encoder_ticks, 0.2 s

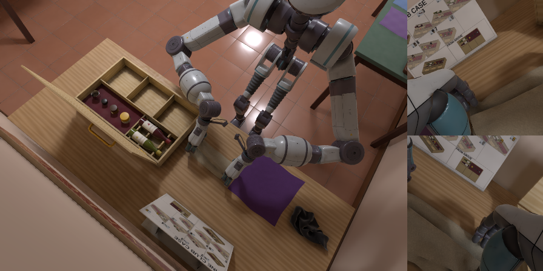R joints 68 39 -61 113 27 -84 62, 688 -93 856, -4 0 -100, 100 -1 -4, 56, tips 21 19 153, 30 96 155, 6 96 154. L joints 74 45 -66 111 33 -76 61, 709 144 854, -5 0 -100, -100 1 5, 63, tips 22 -16 153, 30 -99 154, 6 -100 155. Torso joints 480. Base. Camera 1156 166 2197, -36 -18 -91, -59 80 8
2827,2489,1351,3335,2356,1091,2756,56,21,19,153,30,96,155,6,96,154,2886,2563,1294,3308,2428,1183,2744,63,22,-16,153,30,-99,154,6,-100,155,480,0,0,2048

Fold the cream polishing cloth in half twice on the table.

2824,2489,1351,3332,2342,1105,2756,47,21,23,153,30,90,155,6,91,154,2883,2564,1294,3312,2408,1191,2750,54,22,-21,153,30,-94,154,6,-94,155,480,0,0,2048
